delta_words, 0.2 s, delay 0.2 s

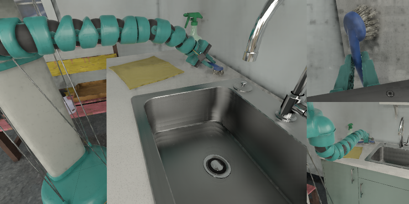R 257 307 734, 75 62 23, -56 78 -30, 14. Camera 510, -3 57 82, 100 5 0

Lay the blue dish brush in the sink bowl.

R right 1 up 6 near 14 cw 1 tipleft 1 close 14
